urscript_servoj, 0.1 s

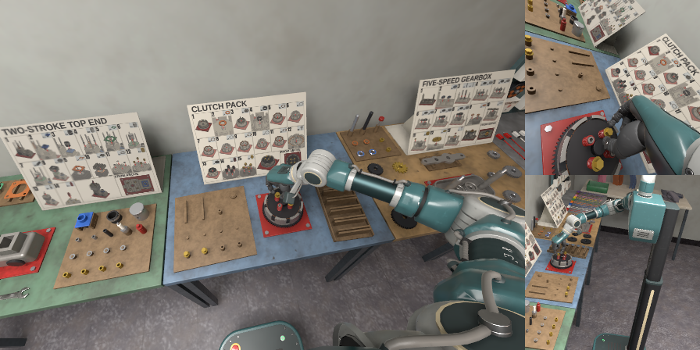R joints 41 55 -65 105 55 -45 6, 504 -141 903, 0 -2 -100, 74 67 -1, 10, tips 15 29 124, 16 64 126, 7 43 69, -10 40 63, -22 40 57. Torso joints 815. Base. Head -11 53. Camera 126 -19 1528, 59 -11 -80, -19 -98 0
servoj([0.7129, 0.9515, -1.1302, 1.8295, 0.9639, -0.7826, 0.1064])
rq_move(230)
set_thumb([0.015, 0.029, 0.124])
set_index([0.016, 0.064, 0.126])
set_middle([0.007, 0.043, 0.069])
set_ring([-0.010, 0.040, 0.063])
set_little([-0.022, 0.040, 0.057])
set_torso([0.815])
set_base([0.000, 0.000, 0.0000])
set_head([-0.1924, 0.9243])

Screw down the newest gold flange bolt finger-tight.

servoj([0.8678, 0.9637, -1.2845, 1.7164, 1.4044, -0.7284, -0.4607])
rq_move(231)
set_thumb([0.014, 0.029, 0.124])
set_index([0.015, 0.064, 0.126])
set_middle([0.007, 0.043, 0.072])
set_ring([-0.010, 0.040, 0.065])
set_little([-0.022, 0.040, 0.058])
set_base([0.000, 0.000, -0.0003])
